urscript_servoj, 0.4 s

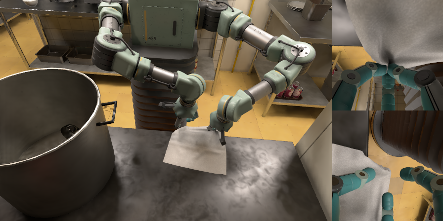R joints 92 -9 -110 85 -95 88 85, 354 113 58, -29 -7 -96, -88 40 24, 41, tips 0 -28 147, 25 14 147, -24 14 147. L joints 85 49 -111 108 -108 98 -33, 345 266 22, -45 1 -89, 47 -85 -24, 0, tips 0 7 147, 8 -5 146, -5 -2 146. Torso joints 445. Camera 960 82 693, -72 -4 -70, -9 100 3
servoj([1.6003, -0.1485, -1.9242, 1.4817, -1.6547, 1.5334, 1.4765]) # right
rq_move(182) # right
set_thumb([0.000, -0.028, 0.147]) # right
set_index([0.025, 0.014, 0.147]) # right
set_middle([-0.024, 0.014, 0.147]) # right
servoj([1.4871, 0.8507, -1.9419, 1.8790, -1.8876, 1.7161, -0.5730]) # left
rq_move(255) # left
set_thumb([0.000, 0.007, 0.147]) # left
set_index([0.008, -0.005, 0.146]) # left
set_middle([-0.005, -0.002, 0.146]) # left
set_torso([0.445])

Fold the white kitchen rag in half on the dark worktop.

servoj([1.6515, -0.1144, -1.9543, 1.5568, -1.7238, 1.4752, 1.2437]) # right
set_index([0.024, 0.014, 0.147]) # right
rq_move(179) # left
set_thumb([0.000, -0.022, 0.125]) # left
set_index([-0.027, 0.016, 0.113]) # left
set_middle([0.029, 0.017, 0.112]) # left
